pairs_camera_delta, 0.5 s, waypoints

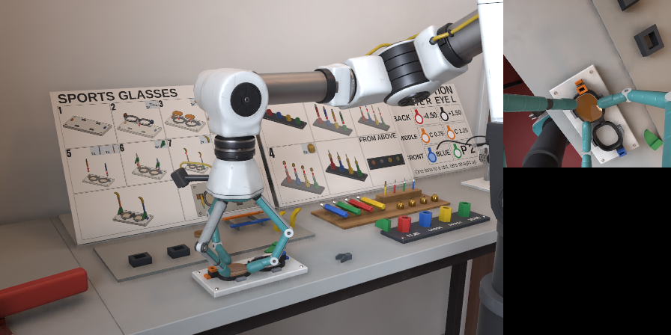R -26 180 817, -1 97 25, 50 -21 84, 35, tips 0 -23 166, 21 12 167, -21 12 168. Camera 369, 0 -97 -24

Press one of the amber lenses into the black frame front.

position x=+0 y=+1 z=+0 rotation rx=+0.0 ry=+0.0 rz=+0.1 grip=+12 thumb thumb_x=+0 thumb_y=-6 thumb_z=+0 index index_x=+4 index_y=+3 index_z=+0 middle middle_x=-5 middle_y=+3 middle_z=+0
